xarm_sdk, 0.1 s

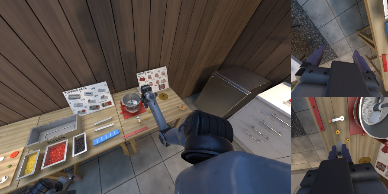R 329 -599 1022, 0 0 -100, 64 -77 0, 20. L 569 59 1015, 0 0 -100, 0 -100 0, 94. Base. Head -74 48. Camera 182 -76 1748, 19 -64 -74, -96 -28 0
right.set_servo_cartesian([329.1, -598.7, 1022.0, -180.0, 0.3, 40.1])
right.set_gripper_position(180)
left.set_servo_cartesian([568.7, 58.9, 1015.2, -180.0, 0.0, 0.0])
left.set_gripper_position(850)
base.move(0.0, 0.0, 0.0)
head.move(-73.9, 48.0)

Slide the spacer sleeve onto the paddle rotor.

right.set_servo_cartesian([360.8, -608.9, 1047.2, -180.0, 0.2, 40.0])
right.set_gripper_position(136)
left.set_servo_cartesian([568.8, 58.9, 1015.3, -180.0, 0.0, 0.0])
base.move(0.0, -0.1, 0.0)
head.move(-73.7, 48.0)
